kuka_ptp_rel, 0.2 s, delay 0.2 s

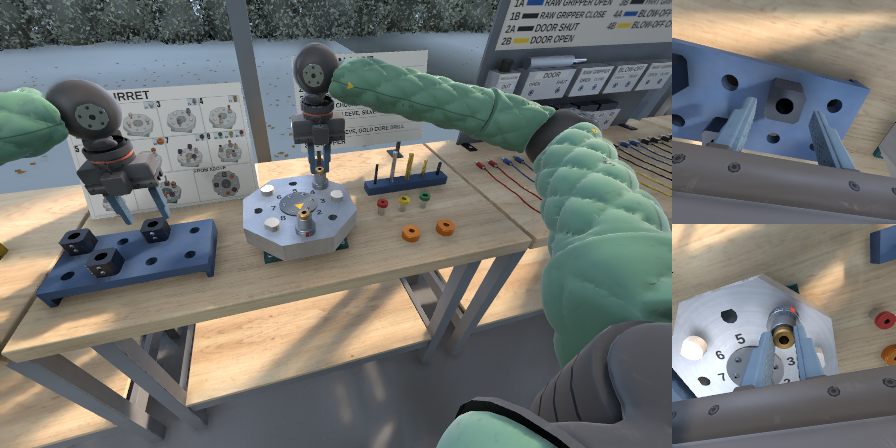R joints 87 54 -74 116 -87 102 -105, 692 -245 128, 1 0 -100, -22 -97 0, 22. L joints 98 44 -91 114 97 -91 61, 698 135 102, 0 0 -100, -16 -99 0, 58. Torso joints 491. Base. Camera 139 -36 458, 69 -31 -66, -41 -91 0

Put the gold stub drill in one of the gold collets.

R: PTP_REL {A1 0.22, A2 -0.03, A3 0.17, A4 -0.06, A5 0.26, A6 0.26, A7 0.01}
R: GRIP(32.1)
